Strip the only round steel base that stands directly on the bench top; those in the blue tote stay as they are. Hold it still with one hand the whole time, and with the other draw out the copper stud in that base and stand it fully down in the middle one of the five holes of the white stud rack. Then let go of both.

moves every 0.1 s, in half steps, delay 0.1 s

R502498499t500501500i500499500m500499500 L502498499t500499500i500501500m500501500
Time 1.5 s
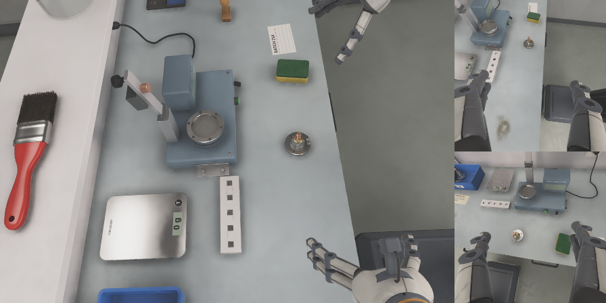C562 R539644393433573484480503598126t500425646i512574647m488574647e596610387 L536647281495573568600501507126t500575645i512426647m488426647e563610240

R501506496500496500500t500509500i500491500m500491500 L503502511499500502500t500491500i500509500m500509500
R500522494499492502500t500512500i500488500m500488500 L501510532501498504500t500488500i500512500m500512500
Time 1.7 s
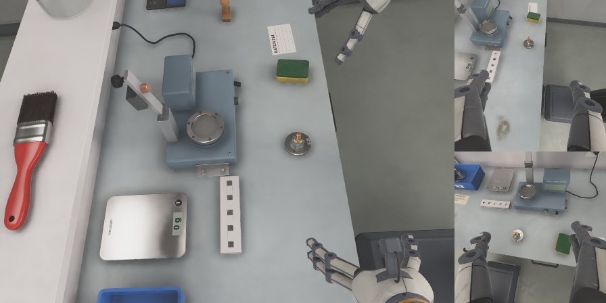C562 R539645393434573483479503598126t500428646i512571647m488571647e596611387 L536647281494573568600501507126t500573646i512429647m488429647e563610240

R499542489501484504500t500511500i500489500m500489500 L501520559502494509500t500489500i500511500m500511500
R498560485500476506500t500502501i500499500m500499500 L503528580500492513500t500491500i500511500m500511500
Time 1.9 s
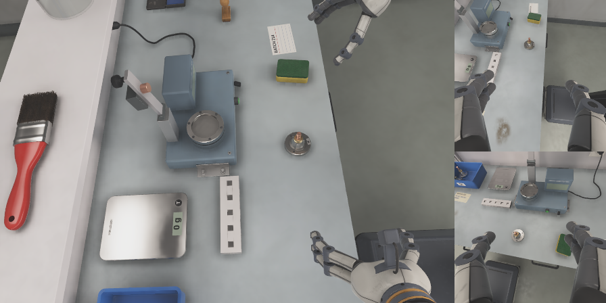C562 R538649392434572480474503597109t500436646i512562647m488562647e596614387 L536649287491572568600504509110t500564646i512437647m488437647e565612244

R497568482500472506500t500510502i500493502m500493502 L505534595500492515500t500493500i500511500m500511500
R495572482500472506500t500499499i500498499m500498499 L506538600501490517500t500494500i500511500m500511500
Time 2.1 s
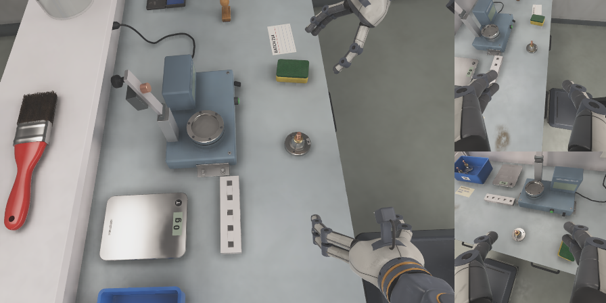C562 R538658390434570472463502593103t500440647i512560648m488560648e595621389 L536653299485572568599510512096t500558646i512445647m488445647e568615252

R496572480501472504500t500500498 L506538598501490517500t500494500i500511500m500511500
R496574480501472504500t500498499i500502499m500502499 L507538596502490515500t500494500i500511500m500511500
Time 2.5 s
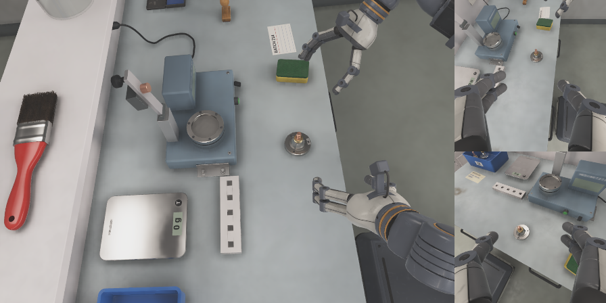C562 R536673385438568460445500584096t500444647i512557647m488557647e592634392 L537662319472569567596520519076t500551646i512458647m488458647e576624268

R492572479502472507500i500501500m500501500 L505546595501492517500t500491500i500512500m500512500
R492572477501472504500t500494499i500504499m500504499 L505548593501492517500t500491500i500512500m500512500
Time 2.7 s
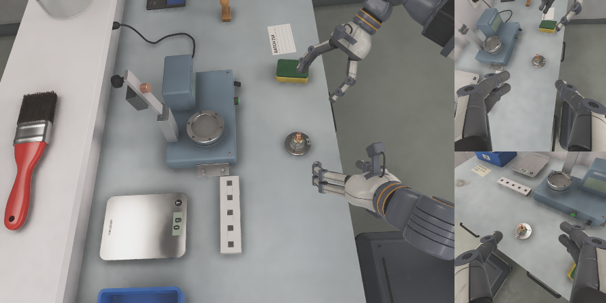C562 R536679384440567456439498579099t500442646i512558647m488558647e590640393 L537666326468568566595524521067t500547646i512463647m488463647e579628276

R490570476501472504500 L502552590501490517500t500491500i500512500m500512500
R489570476500470506500 L501556588502490515500t500491500i500506500m500506500
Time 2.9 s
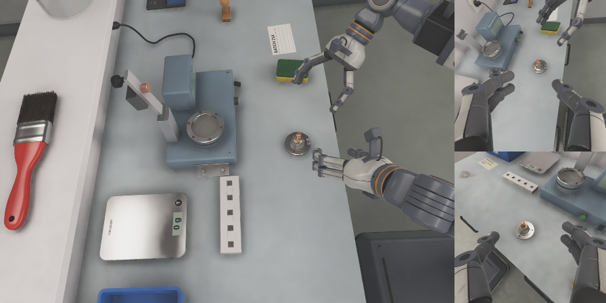C562 R535687381444566450432497573103t500439646i512559647m488559647e587646394 L537671336462566565593529524055t500542646i512470647m488470647e581633283

R486568477500472506500 L496560582502490515500t500489500i500506500m500506500
R486566477501474504500 L494564575502492515500t500488500
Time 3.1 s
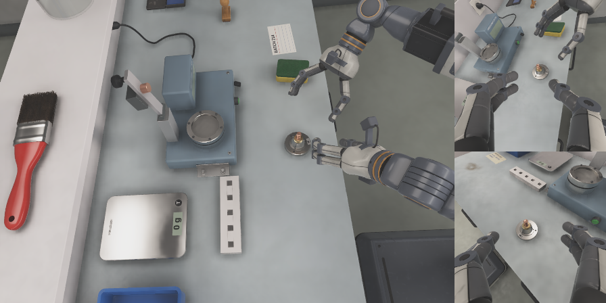C562 R533694379448564444425495565103t500439646i512560647m488560647e583653395 L537677344457564564590534527046t500536646i512473647m488473647e583639291

R488558478503476505500 L490564562502492515500t500498499i500502499m500502499
R489550480501478504500 L488558547501494511500t500492498i500508498m500508498
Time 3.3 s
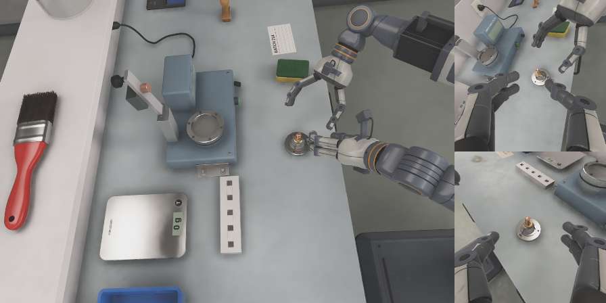C562 R531702376452564440418493557103t500439646i512560647m488560647e580658396 L535686352451560563587539530038t500531646i512476646m488476646e584646297

R492536485501484502500 L491546531502494509500t500495500i500501500m500501500
R495524490501490502500 L492534519500496506500t500492498i500504499m500504499
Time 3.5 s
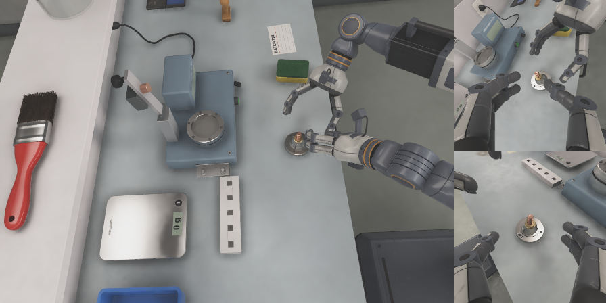C562 R530705375455564437415492553103t500439646i512560647m488560647e577662397 L534690355448559562585541532031t500526645i512478646m488478646e584650300

R498512493501494502500 L497520510501498504500t500487497i500507498m500507498
L498506501t500499500i500498500m500498500
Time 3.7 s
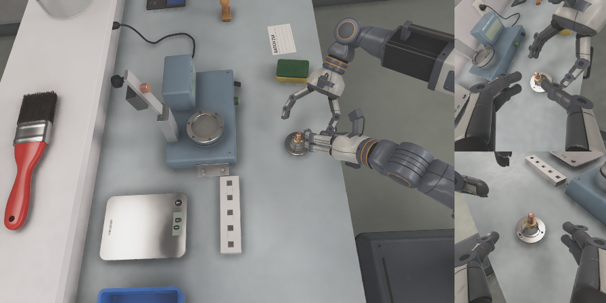C562 R530707375456563437415491551103t500439646i512560647m488560647e576664397 L534692356448558562585542532025t500522644i512480645m488480645e584653302

Li500496501m500496501
hold
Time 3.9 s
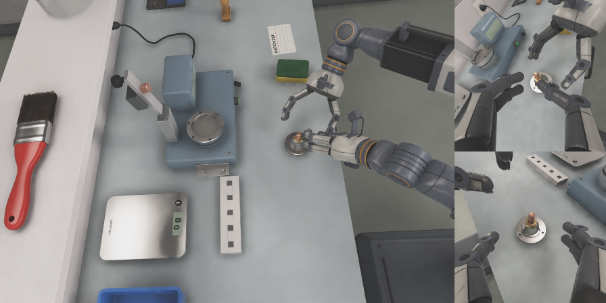C562 R530707374456563436414491551103t500439646i512560647m488560647e576664397 L533692356447558562585542532026t500522644i512479646m488479646e584653302

Lt500503501
hold
hold
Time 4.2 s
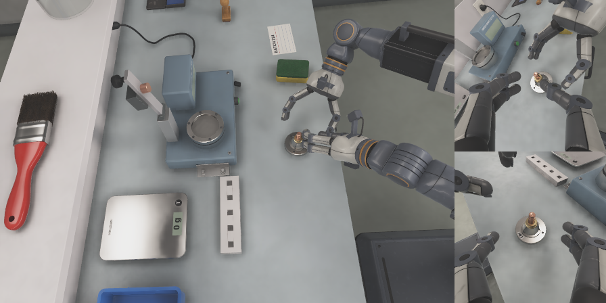C562 R530707375456563436414491551103t500439646i512560647m488560647e576664397 L533692356447558562585542532031t500525645i512477646m488477646e584653302

R501496496 L501496498
R503494497 L501494496
hold
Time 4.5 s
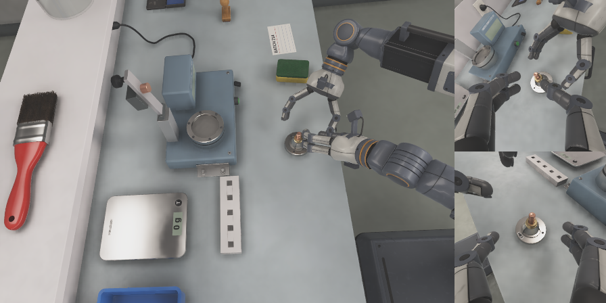C562 R530706374456563436414491551103t500439646i512560647m488560647e576664396 L533692356447558562585542532031t500525645i512477646m488477646e584653302

hold
hold
R491512487
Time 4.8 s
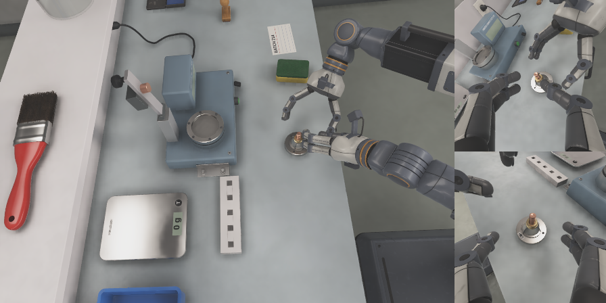C562 R530706374456563437415491551103t500439646i512560647m488560647e576664396 L533692356447558562585542532031t500525645i512477646m488477646e584653301

R482526476
R478536468
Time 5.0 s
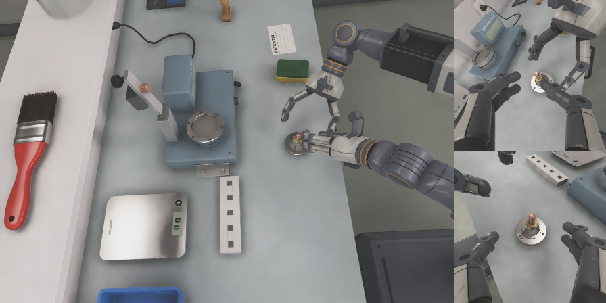C562 R529709372456563436414492551103t500439646i512560647m488560647e575666395 L533692356447558562585542532031t500525645i512477646m488477646e584653301

R479534471
R485528475
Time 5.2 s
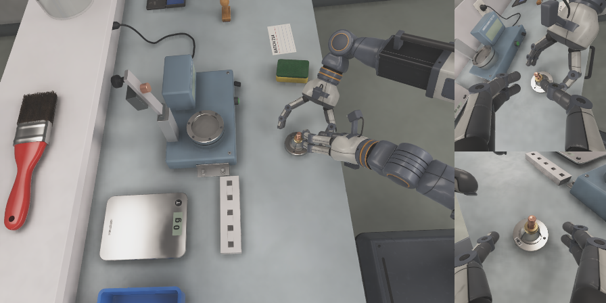C562 R526713369456563436414492551103t500439646i512560647m488560647e573669393 L533692356447558562585542532031t500525645i512477646m488477646e584653301

R489518482
R495508488
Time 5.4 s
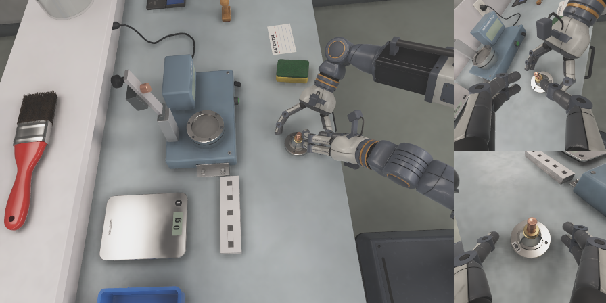C562 R525716367456563436414492551103t500439646i512560647m488560647e572671391 L533692356447558562585542532031t500525645i512477646m488477646e584653301

hold
R502498499
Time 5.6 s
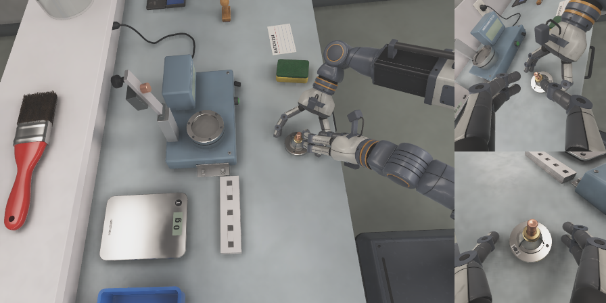C562 R525716367456563436414491551103t500439646i512560647m488560647e571671391 L533692356447558562585542532031t500525645i512477646m488477646e584653301

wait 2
Rt500510500i500491500m500491500 L498508506
Rt500513500i500488500m500488500 L493518515
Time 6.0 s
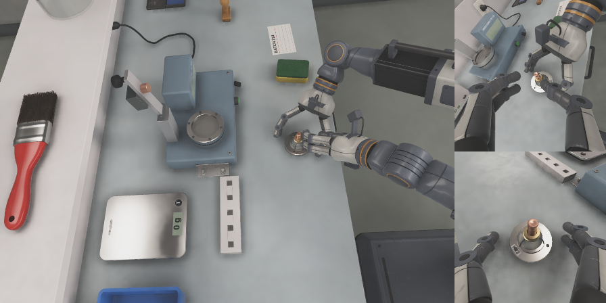C562 R525716367456563436414491551103t500440646i512559647m488559647e572671391 L533692356447558562585542532031t500525645i512477646m488477646e584653302

Ri500488500m500488500 L491528522
Ri500488500m500488500 L490530526
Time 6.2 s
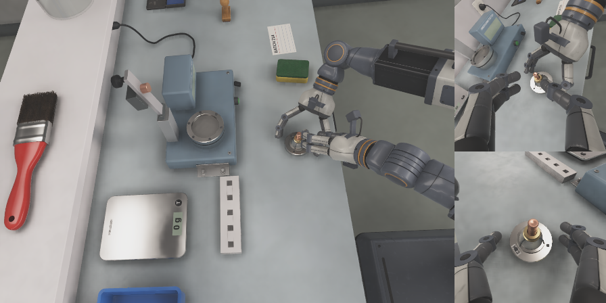C562 R525716367456563436414491551085t500449646i512551646m488551646e572671391 L532694358447558562585542532031t500525645i512477646m488477646e583656304

Rt500503500i500490500m500490500 L491530524
Rt500503500i500495500m500495500 L492526520
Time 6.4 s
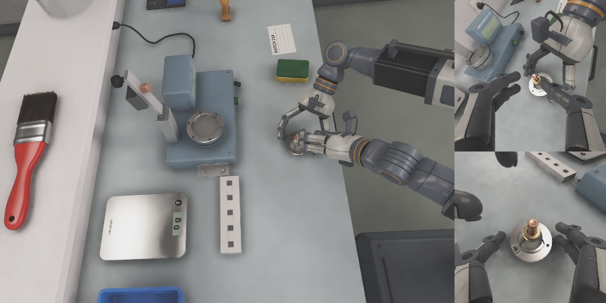C562 R525716367456563436414491551076t500452646i512545646m488545646e572671391 L531698361447558562585542532031t500525645i512477646m488477646e581658307

Rt500506500i500496500m500499500 L493520515
Rt500498500i500498500m500498500 L497512510
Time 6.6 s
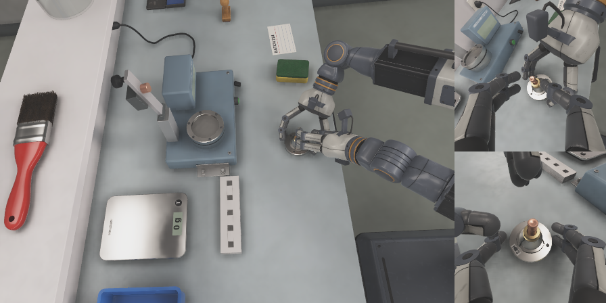C562 R525716367456563436415491551072t500453646i512541646m488543647e572671391 L530701363447558562585542532031t500525645i512477646m488477646e580661308

Rt500506500i500492500m500491500 L499504504
Rt500515498i500485498m500483498
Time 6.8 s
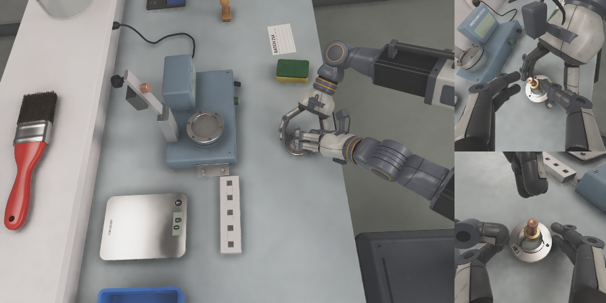C562 R525716367456563436414491551070t500454646i512540647m488543647e572671391 L530702364447558562585542532031t500525645i512477646m488477646e580661309

Rt500524496i500481497m500478497
Rt500517497i500488497m500483497
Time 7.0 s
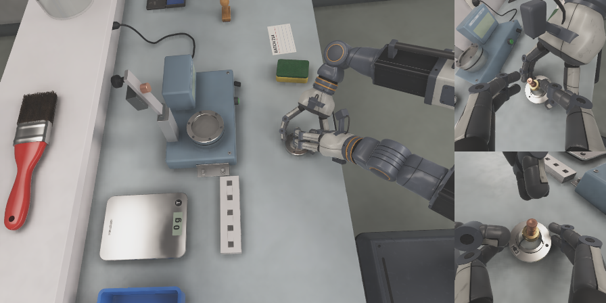C562 R525716367456563436414491551061t500458646i512531646m488540647e572671391 L530702364447558562585542532031t500525645i512477646m488477646e580661309

Ri500492499m500480497
Rt500508499i500502501m500485498 L498502501
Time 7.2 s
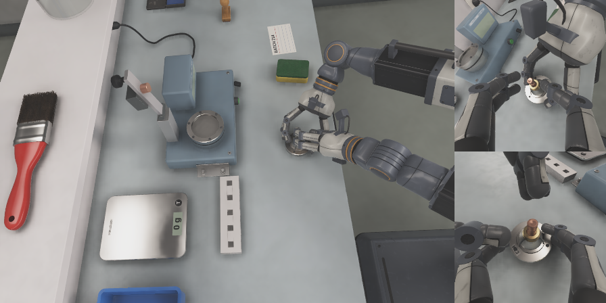C562 R525716367456563436414491551055t500459645i512522644m488541647e572671391 L530702364447558562585542532031t500525645i512477646m488477646e580661309

Rt500501500i500508503m500490500 L494508507
Rt500501500i500509502m500491500 L490514512
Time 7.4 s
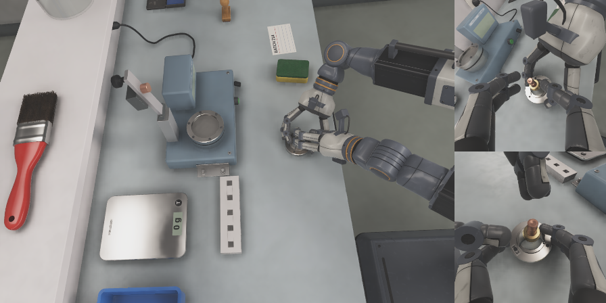C562 R525716367456563436414491551058t500458645i512525645m488541647e572671391 L529703364447558562585542532031t500525645i512477646m488477646e579662310

Rt500501500 L490514512
Rm500492499 L491510508
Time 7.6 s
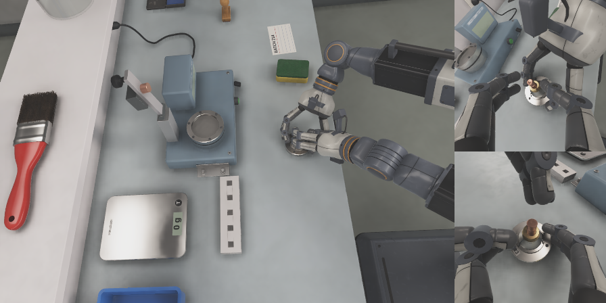C562 R525716367456563437415491551061t500457645i512529646m488540647e572671391 L528704365447558562585542532031t500525645i512477646m488477646e578664311

Rt500502500i500502500 L494506505
Rt500501500 L498502501
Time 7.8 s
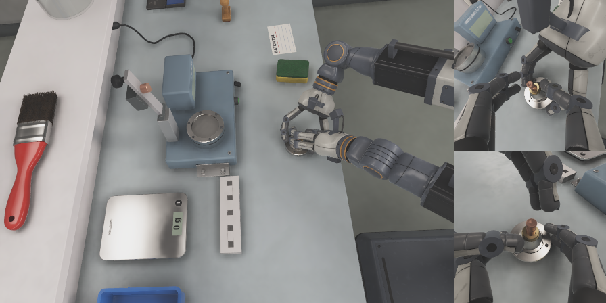C562 R525716367456563437415491551062t500457645i512531646m488540647e572671391 L527706366447558562585542532031t500525645i512477646m488477646e577664312

Rm500493499 L500500500
hold
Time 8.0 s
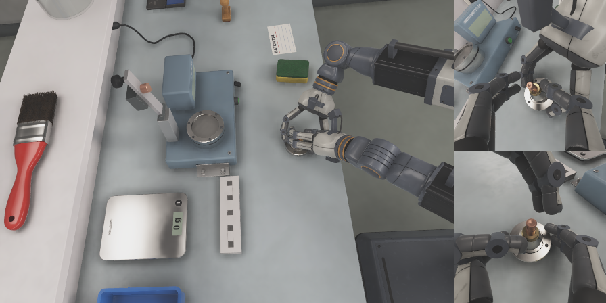C562 R525716367456563436415491551063t500456645i512531646m488540647e572671391 L527706367447558562585542532031t500525645i512477646m488477646e577665312

Rt500502500
Rt500503500m500493500
Rt500504500 Lt500492500m500509500
Lt500488500m500508502
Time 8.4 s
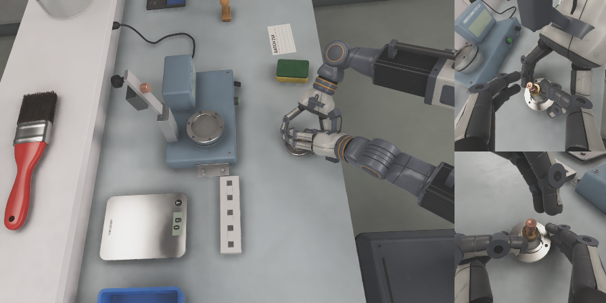C562 R525716367456563436414491551063t500456645i512532646m488540647e572671391 L527706367447558562585542532029t500524645i512477646m488478646e577665312

Rt500503500 Lm500509501
Lm500510500
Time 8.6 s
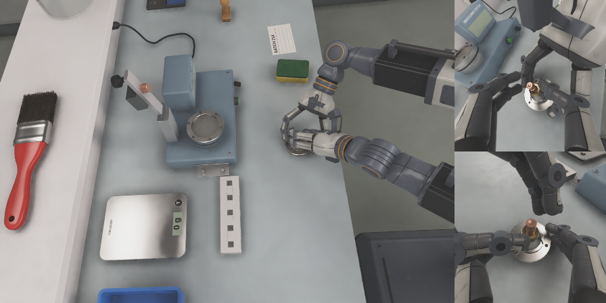C562 R525716367456563436414491551062t500456645i512532646m488540647e572671391 L527706367447558562585542532020t500517645i512477646m488483647e577665312

hold
Lm500506499
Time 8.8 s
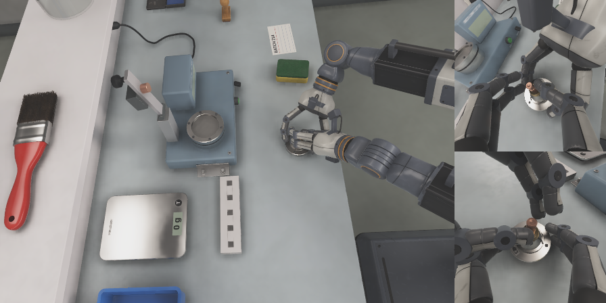C562 R525716367456563436415491551062t500456645i512532646m488540647e572671391 L527706367447558562585542532014t500513645i512477646m488488647e577665312

Lt500498500m500505498
Lt500497500m500507498
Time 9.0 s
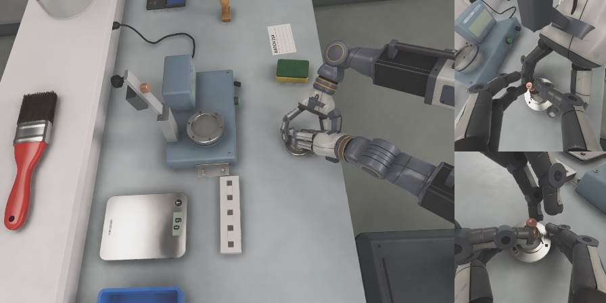C562 R525716367456563436415491551062t500456645i512532646m488540647e572671391 L527706367447558562585542532014t500514646i512477646m488489647e577665312

Lt500496500m500509497
Lt500495499m500510496
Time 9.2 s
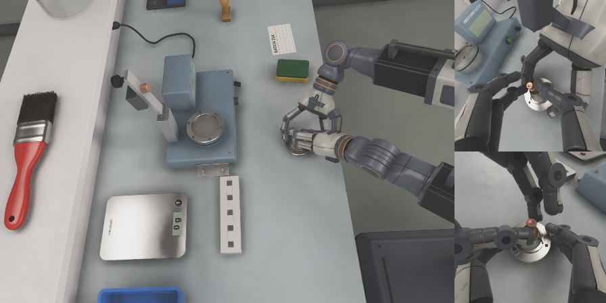C562 R525716367456563436415491551062t500456645i512532646m488540647e572671391 L527706367447558562585542532013t500514646i512477646m488490647e577665312

Lt500494498m500511496
Lt500493496m500512495
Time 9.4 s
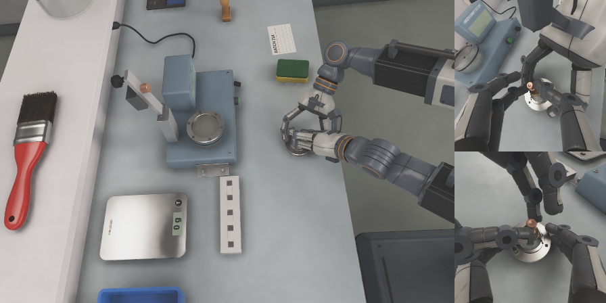C562 R525716367456563436415491551062t500456645i512532646m488540647e572671391 L527706367447558562585542532012t500513647i512477646m488491647e577665312

hold
hold
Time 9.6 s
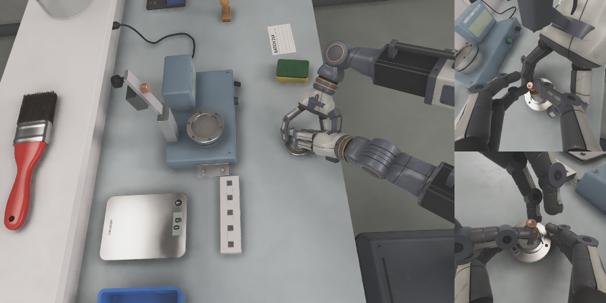C562 R525716367456563436415491551062t500456645i512532646m488540647e572671391 L527706367447558562585542532012t500513646i512477646m488492647e577665312

L502494499
L502492499
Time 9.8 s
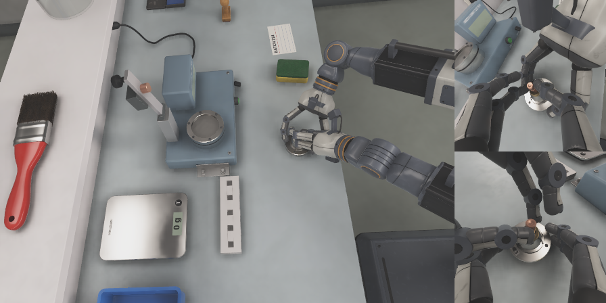C562 R525716367456563436415491551062t500456645i512532646m488540647e572671391 L527706367447558562585542532012t500513646i512477646m488492647e577665312

L502488499
L501486498
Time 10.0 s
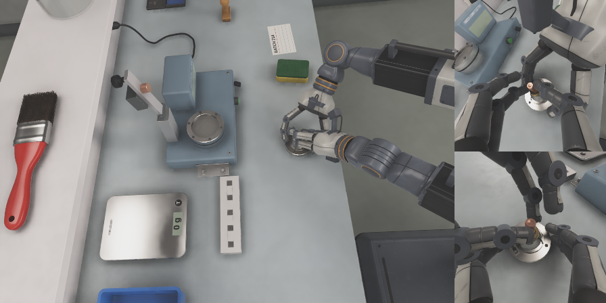C562 R525716367456563436415491551062t500456645i512532646m488540647e572671391 L527706367447558562585542532012t500513646i512477646m488492647e577664312

hold
L502494499
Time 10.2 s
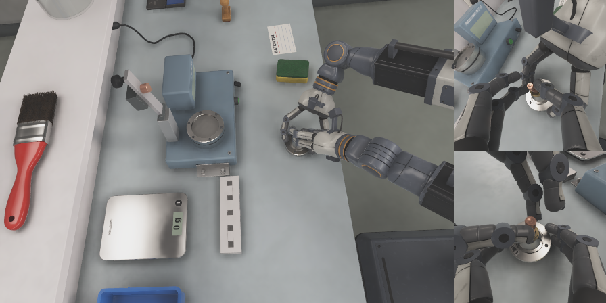C562 R525716367456563436415491551062t500456645i512532646m488540647e572671391 L527704367447558562585542532012t500513646i512477646m488492647e577663312

L502496499
hold
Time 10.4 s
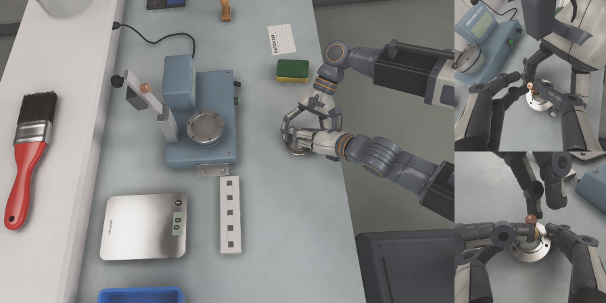C562 R525716367456563436415491551062t500456645i512532646m488540647e572671391 L527704367447558562585542532012t500513646i512477646m488492647e577663312

hold
L502486499
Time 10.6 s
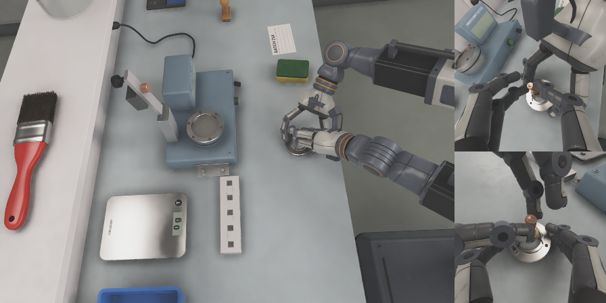C562 R525716367456563436415491551062t500456645i512532646m488540647e572671391 L527704367447558562585542532012t500513646i512477646m488492647e577663312

L501474496
L493468489500496500500
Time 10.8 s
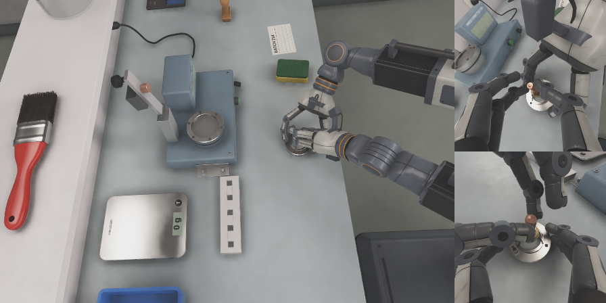C562 R525716367456563436415491551062t500456645i512532646m488540647e572671391 L527703367447558562585542532012t500513646i512477646m488492647e577661312

L480470477500494500500
L460474459500490500500
